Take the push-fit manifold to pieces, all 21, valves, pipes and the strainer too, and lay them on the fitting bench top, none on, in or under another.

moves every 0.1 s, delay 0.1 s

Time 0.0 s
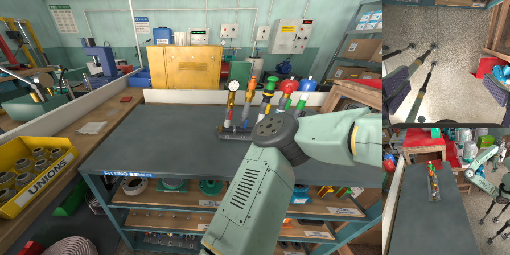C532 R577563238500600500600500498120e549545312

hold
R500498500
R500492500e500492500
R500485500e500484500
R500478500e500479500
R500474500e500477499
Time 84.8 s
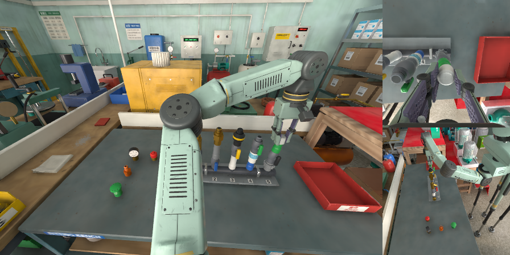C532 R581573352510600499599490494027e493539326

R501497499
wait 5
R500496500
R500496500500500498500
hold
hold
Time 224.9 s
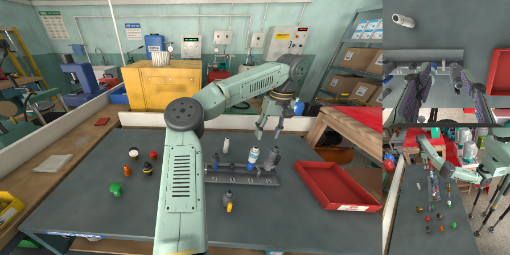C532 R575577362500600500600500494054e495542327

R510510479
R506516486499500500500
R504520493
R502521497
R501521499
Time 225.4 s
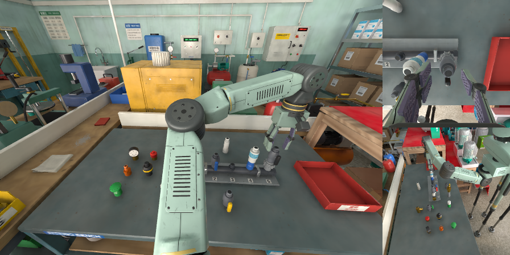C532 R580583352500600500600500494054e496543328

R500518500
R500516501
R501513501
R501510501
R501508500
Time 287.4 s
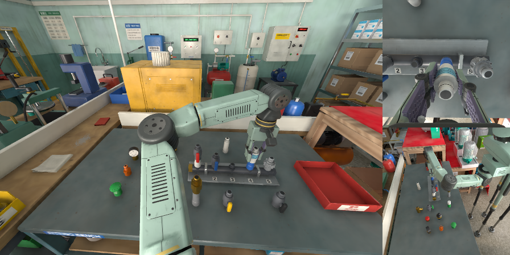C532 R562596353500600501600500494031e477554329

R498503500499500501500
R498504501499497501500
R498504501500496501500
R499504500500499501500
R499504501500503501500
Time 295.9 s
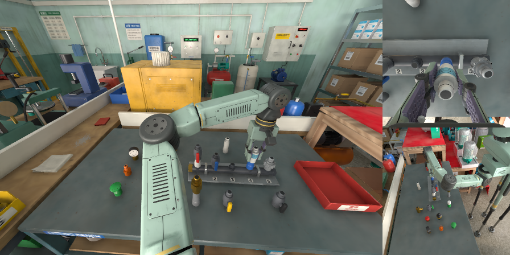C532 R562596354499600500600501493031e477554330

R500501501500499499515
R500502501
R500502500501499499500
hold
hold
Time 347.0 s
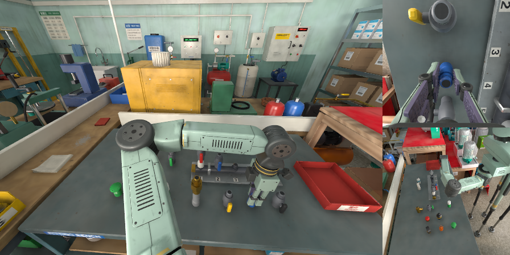C532 R554615321500600500506500600023e463557325

hold
hold
hold
hold
hold
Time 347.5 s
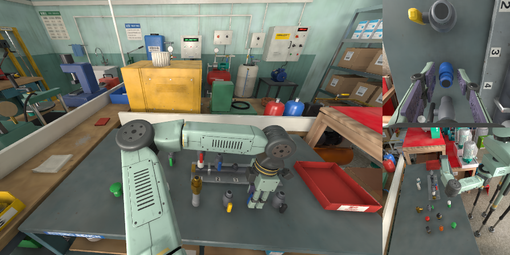C532 R554615321500600500506500600040e463557325

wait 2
R500494500
R500487499
R500481499
R500476500
R500468501
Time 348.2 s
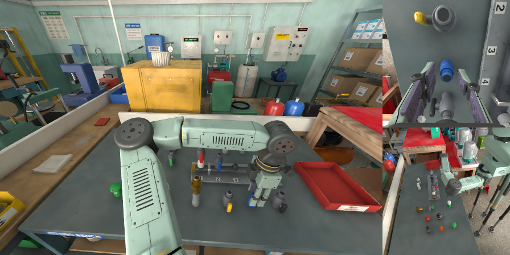C532 R554610321500600500506500600040e464554325

R500461501500501500516
R495457501500503501500
R489456501500506501500
R478461500500511500500
R467467499500515500500
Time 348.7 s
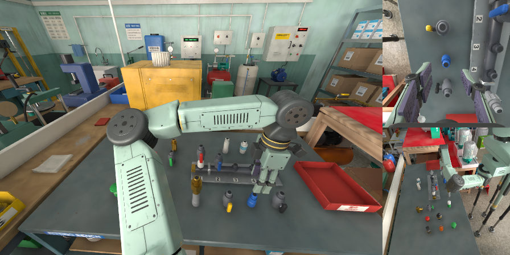C532 R551589321500600500511500599057e463546321

R458478499499517500500
R455488499499517501500e464505479
R457496500500516501500e464500474
R460499500500514501500e465497470
R463500500500512501500e468494467
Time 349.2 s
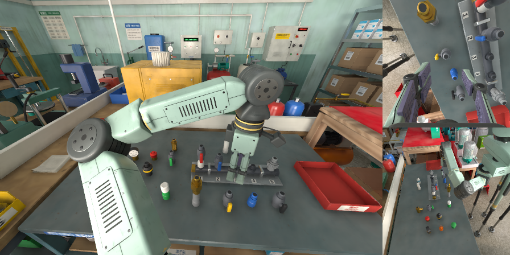C532 R530578321500600500540500592056e446548311

R464500500500510501500e471497468
R466500499499507500500e474496468
R469500500499504500500e478499471
R473500500500502501500
R477502500500501501500e487501479
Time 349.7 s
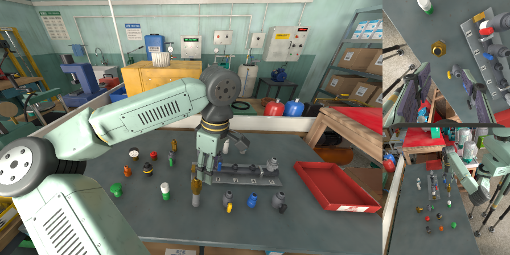C532 R511578321500600500554500584056e430547294

R482506500e489495477
R488510500
R494512501
R499512501
R500508500
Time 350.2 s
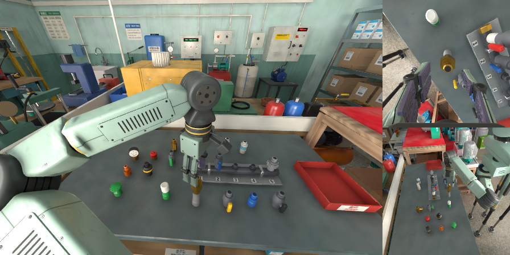C532 R503582321500600500555500584056e424548286

hold
hold
hold
R501505501e500499499
R501511502500500500494
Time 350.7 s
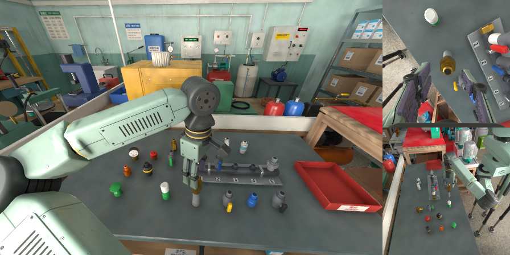C532 R503584321500600500555500584056e424549286

R500517502
R500521502
R500521501
R500519500
R500518500
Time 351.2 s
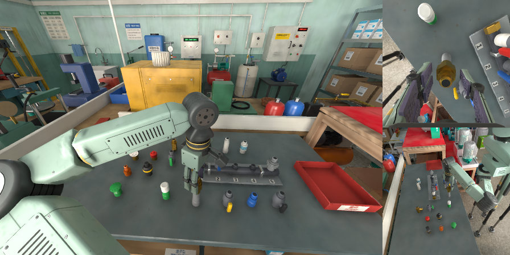C532 R503594322499600500555501584050e423553286

R500516500
R500512500
R499510500
R499508499
R500507499
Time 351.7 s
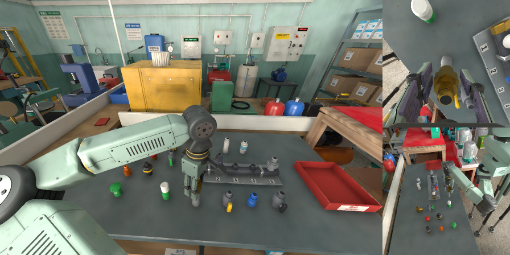C532 R503601322500600500555501584050e422557286

R500504500
hold
hold
hold
R500500500500500500470
hold
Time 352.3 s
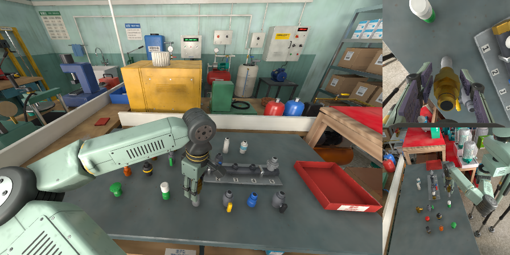C532 R503603322500600500555500584050e421558286

hold
hold
hold
hold
hold
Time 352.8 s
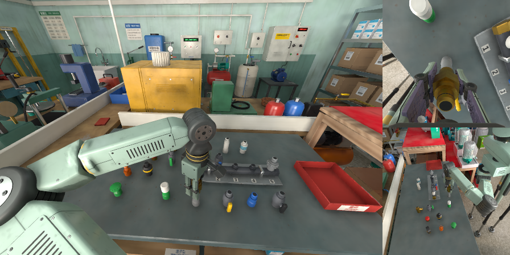C532 R503603322500600500555500584033e421558286

hold
hold
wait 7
R500494500
R500487500
R501479501
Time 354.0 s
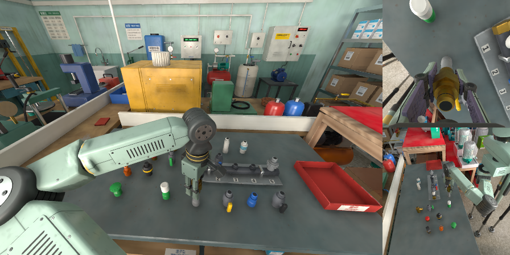C532 R503602322500600500555500584033e421557286

R501473501
R501467501
R502463501
R508466501501499500500
R517473502503498499500
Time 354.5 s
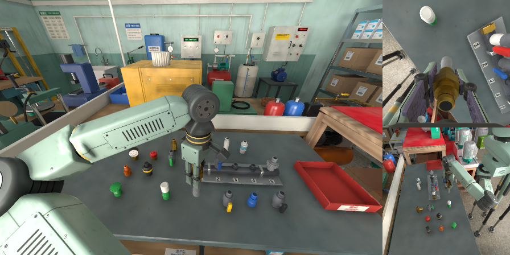C532 R503586322500600500555500584033e424550287

R528484505504496498500e516478510
R536494507506495498500
R541499506507494498500
R544501505508494497500e525494527
R543502505508494497500e527506536
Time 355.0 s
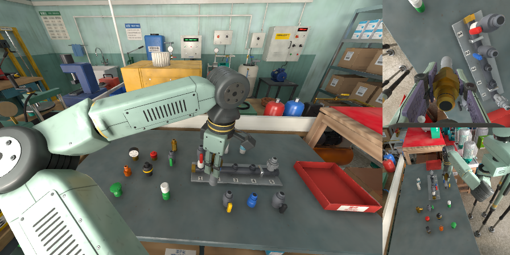C532 R519579325501600509548492587033e434538293

R544503507508494497500e530506536
R543502508508493497500e533505533
R539501510508493497500e532502528
R532503514509493496500e526506524
R525505519511492496500e520506517
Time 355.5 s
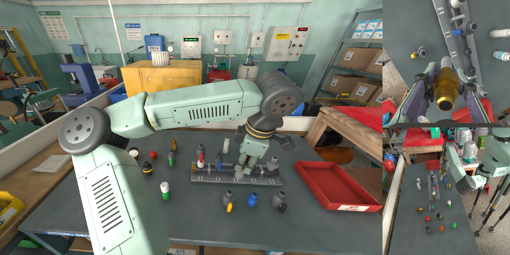C532 R542580329504597523536477590033e452540311

R519506526512490496500
R514505530512490496500e511506509
R510506530512490495500e509514513
R509509529512490496500
R508510524511492497500
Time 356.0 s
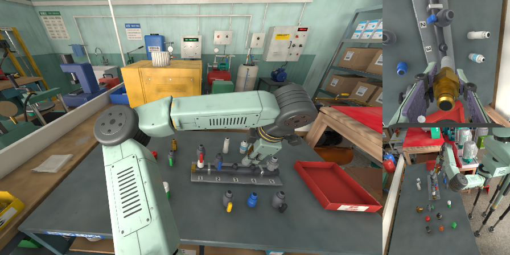C532 R553583342505590544518456588033e461544319

R506511518509494497500
R504515512506496498500
R502519507504497499500
R501520502502498499500
R500519499
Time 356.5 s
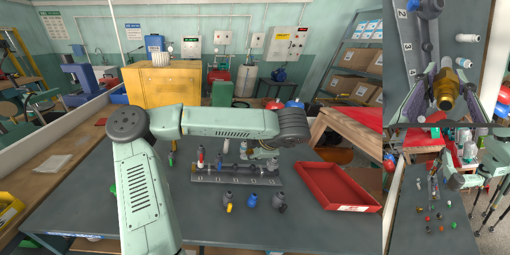C532 R556591351503582557506443582033e464544321

R499517497
R499515497
R500511498e500508503
R500507499
hold
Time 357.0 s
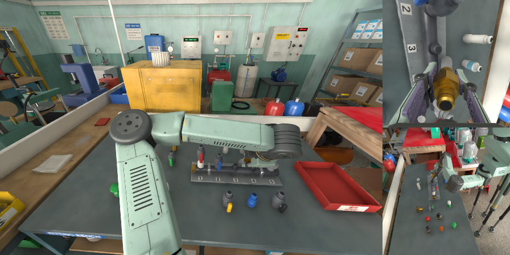C532 R556600351503582557505443582033e464548322

hold
hold
R500501500
R500502500
R500503500
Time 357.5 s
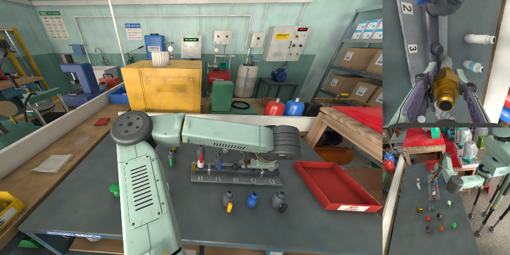C532 R556601351503582557505443582033e464549323

R500503501
R500502501
R499501500
R499501500
R500501501
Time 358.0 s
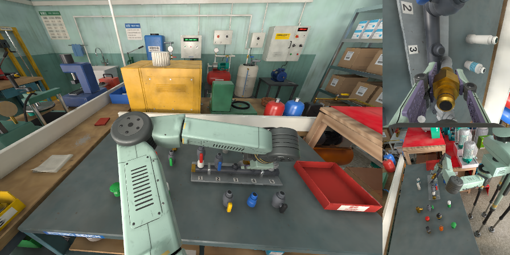C532 R556603351503582557505443582033e464550323

R500499500
hold
R500500500
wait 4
R500499501
hold
R500499500
R500499499
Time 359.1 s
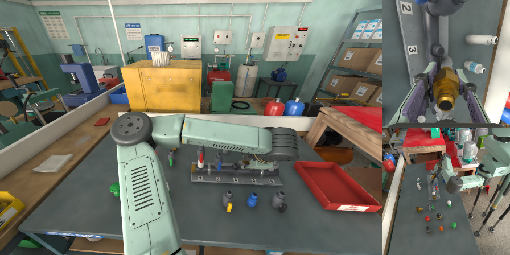C532 R556602351503582557505443582033e464550323

R500499498
R499500498
R499500498
hold
R500499498
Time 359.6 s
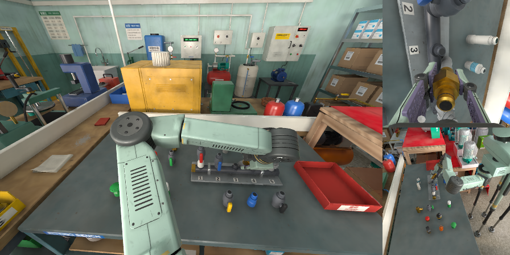C532 R555603350503582557505443582033e463549323

R500499497
hold
R500499498
R500499497
R500499497
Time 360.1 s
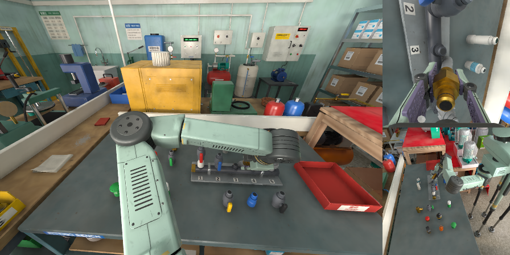C532 R555602350503582557505443582033e463549323

R500499497
R500499496
R500499500
hold
hold
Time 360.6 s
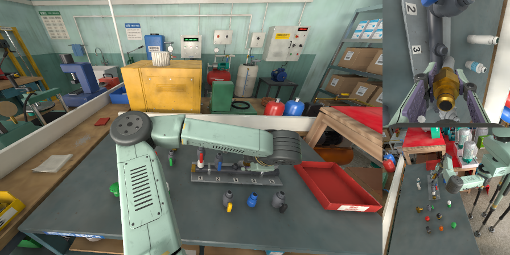C532 R555602349503582557505443582033e464549323

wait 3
R500500499
R500500498499500500500
R500500497
R500499496498500500500
R500499495
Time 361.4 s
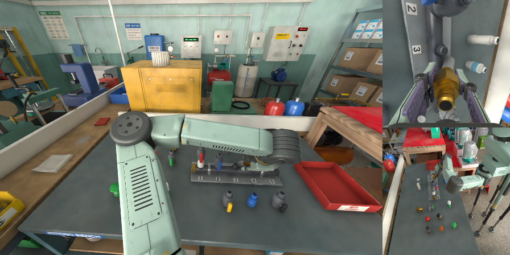C532 R555602349503582557505443582033e463549323

R500499494498500500500
hold
hold
hold
R500500496497500501500
hold
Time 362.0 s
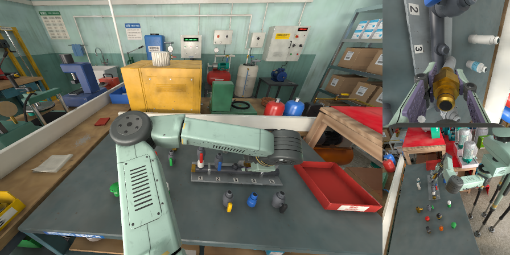C532 R555602348503582557505443582033e464549323

R499500496
hold
hold
hold
R500500496497500500500
hold
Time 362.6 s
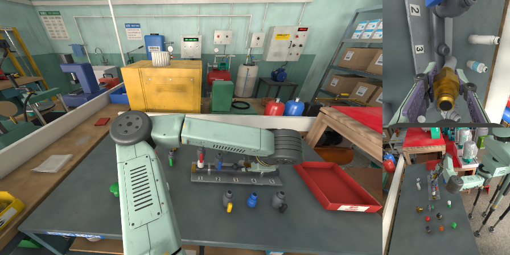C532 R555602347503583556505444583033e464549322

R499500496
hold
hold
R500500497
hold
R500500496
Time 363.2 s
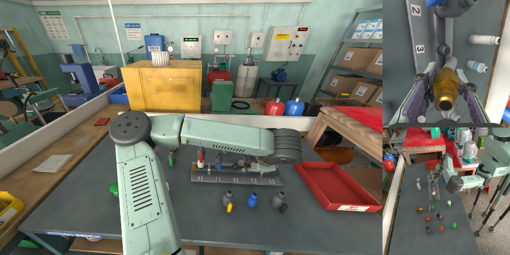C532 R555602347503583556505444583033e463549322

R500500496497500500500
hold
hold
R500500496
R500499495
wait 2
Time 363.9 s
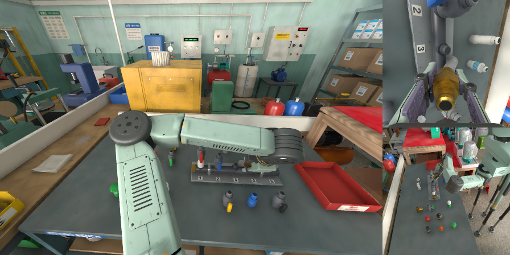C532 R555601347503583555505444583033e463548322

hold
R500500496496500501500
R500499496
hold
hold
hold
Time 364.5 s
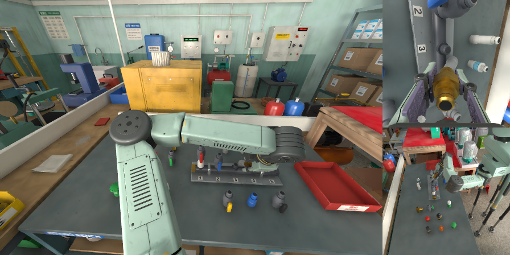C532 R555601346503584554505445584033e464548322

R499497498497501500500
R499492500497502500500
R499487502497504501500
R500484503498506502500
R500481503497509503500
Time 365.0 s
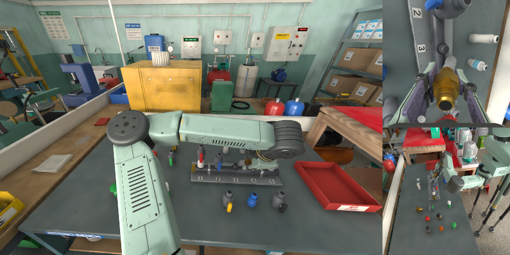C532 R555598347504585552508448585033e462548322

R499481503497512504500
R498482503496515504500
R498483504496515504500
R497487504496515505500
R497492503496515505500
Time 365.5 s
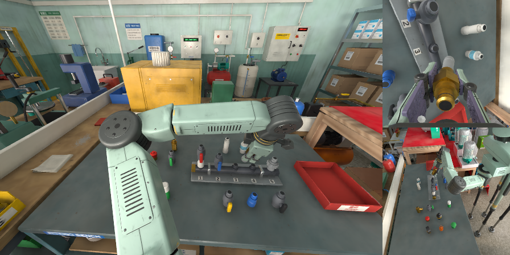C532 R554588348509589544532455584033e459547320

R497496503496516504500
R497498503496516505500
R497499502496515505500
R497499502496515505500
R496499503496515504500
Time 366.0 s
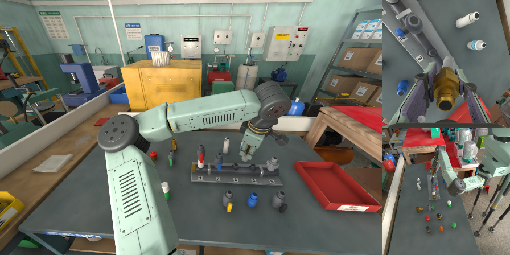C532 R553586350512593534559466573033e458551320

R496499504496515504500
R496499503496515505500
R497499502496515505500
R498499502496515505500
R498499503496516505500
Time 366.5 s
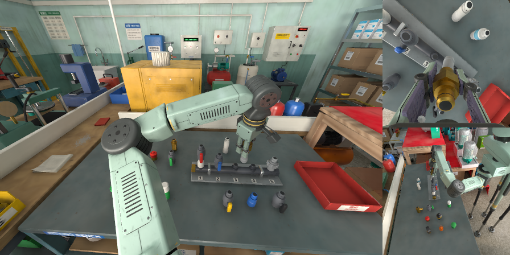C532 R551585351512597522581477555033e458554322

R497499502496516505500
R496499502496515505500e504498501
R497498502496515504500e503490498
R497498502496514504500
R496498503496513504500
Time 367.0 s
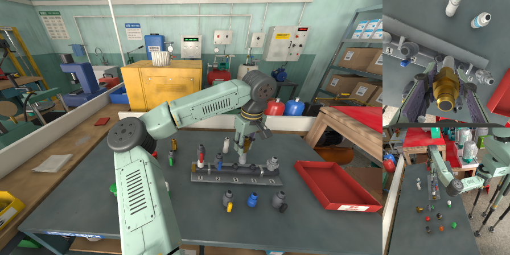C532 R549585353509599511595488529033e461553323

R496498503497513504500
R497498502497512504500
R498499501497510503500
R497500501498509503500e503496500
R497499501498507502500e502491498
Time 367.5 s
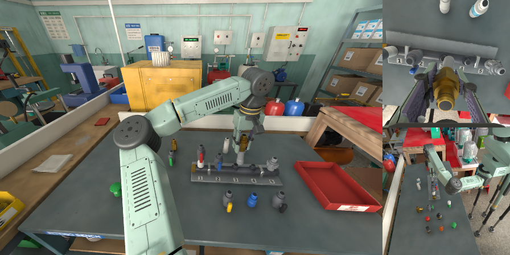C532 R547584354503600503600496507033e464553325

R498499501498506502500e502491497
R499499501499506502500e502491497
R499499500499504501500
R499498500499503501500
R500499500
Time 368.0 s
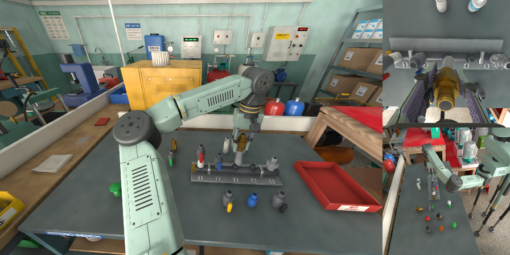C532 R546584354500600500600500495033e465549323

hold
hold
hold
R500500501500500501500
R501501501500500503500
R502503502500500505500
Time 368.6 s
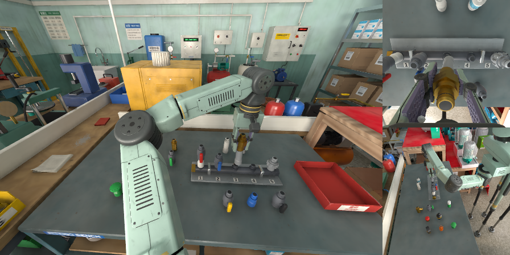C532 R546584355499600500600501494033e466549324

R502505502501500505500
R501505501501500504500
R501504500
R501504500
R500504499
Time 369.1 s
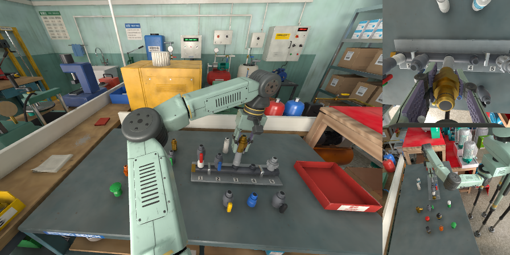C532 R547587355492600500599508494033e470548325

R500503499
R500503500
R500504500
R500504500
R500504500
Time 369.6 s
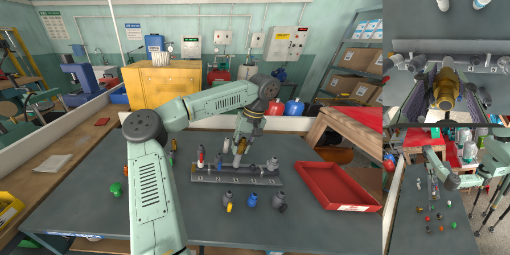C532 R547589355492600500599509494033e470549325

R500504499
R499504500
R500503500
R500503500
R501503500
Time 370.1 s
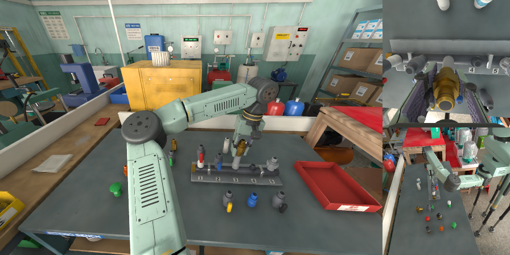C532 R547591355492600500599508494033e469550325

R501504500
R501505500
R501506500
R501507500
R501500500
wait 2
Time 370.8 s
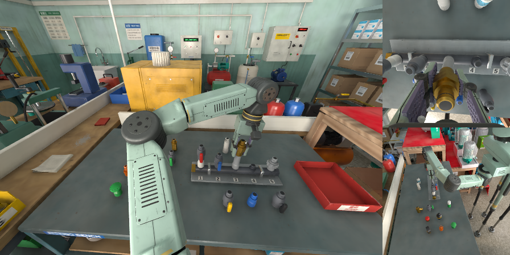C532 R547591355492600500599508494033e469550325

hold
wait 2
R502499500500500502500
R502498500500500505500
R503497500500500507500
R503497500500500507500
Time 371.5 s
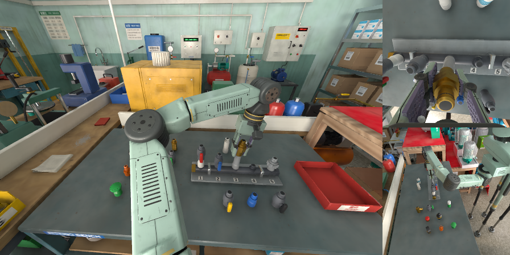C532 R547592355487599500599513494033e471549326

R504496500500500507500
R504496500501500508500
R505496500501501508500
R505496500501501508500
R505496500501500509500
